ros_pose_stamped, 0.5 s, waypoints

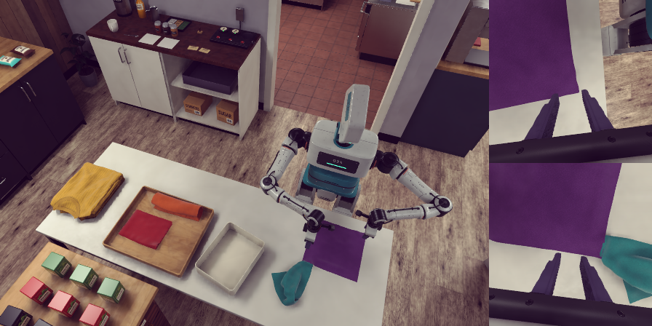R 467 -22 78, 0 0 -100, 100 0 0, 39. L 292 251 71, -21 0 -98, -98 0 21, 46. Base. Camera 1346 -31 1721, -59 -24 -77, -37 93 -1
right_pose: {position: {x: 0.4673, y: -0.0224, z: 0.0776}, orientation: {x: 0.708, y: 0.706, z: -0.001, w: 0.000}}
right_gripper: {position: 0.0387}
left_pose: {position: {x: 0.2920, y: 0.2506, z: 0.0706}, orientation: {x: 0.703, y: -0.703, z: -0.074, w: 0.074}}
left_gripper: {position: 0.0461}
base: {forward: 0.0000, left: 0.0000, turn_left: 0.000}

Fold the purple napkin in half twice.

right_pose: {position: {x: 0.4681, y: -0.0220, z: 0.0781}, orientation: {x: 0.708, y: 0.706, z: -0.002, w: 0.000}}
right_gripper: {position: 0.0406}
left_pose: {position: {x: 0.2917, y: 0.2507, z: 0.0708}, orientation: {x: 0.703, y: -0.703, z: -0.074, w: 0.074}}
left_gripper: {position: 0.0457}
base: {forward: -0.0003, left: 0.0000, turn_left: 0.000}
